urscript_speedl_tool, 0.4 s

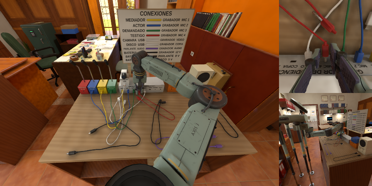R -2 457 548, -2 99 10, -100 -1 -4, 22. Base. Head 0 41. Camera 504, 0 66 75, 100 0 0

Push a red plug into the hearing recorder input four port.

speedl(in_tool([0.028, 0.002, -0.005, 0.00, 0.00, 0.00]), a=5)
rq_move(206)
set_base([0.000, 0.000, 0.000])
set_head([0.00, 0.00])
